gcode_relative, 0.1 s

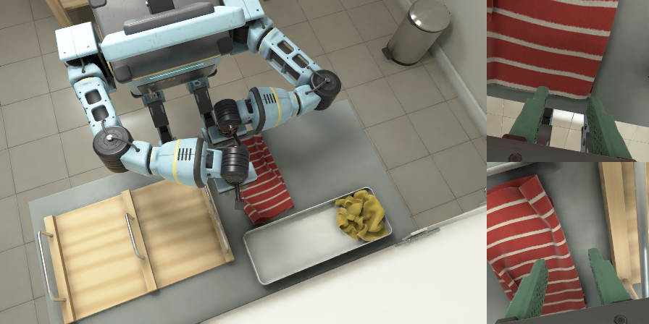R 541 52 144, 1 2 -100, 0 -100 -2, 44. L 366 89 67, 0 0 -100, 0 -100 0, 42. Base. Camera 828 -75 1205, -32 16 -94, 35 94 4

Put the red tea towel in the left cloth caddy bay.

T1 G91 G1 X5.9 Y0.0 Z-1.8 A2.5 B-0.8 C-0.3 S43.9
